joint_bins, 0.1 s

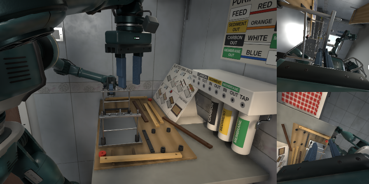R joints 109 33 -85 101 -72 101 -58, 421 -111 326, 1 0 -100, -78 -63 -1, 38. L joints -10 67 -5 86 157 -88 -16, 347 333 161, 6 -100 -1, 0 -1 100, 7. Torso joints 404. Base. Camera 398 -526 432, 11 95 -31, 99 -10 3

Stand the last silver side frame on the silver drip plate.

128 128 128 128 128 128 128 88 128 124 130 127 124 126 130 1 128 128 128 128
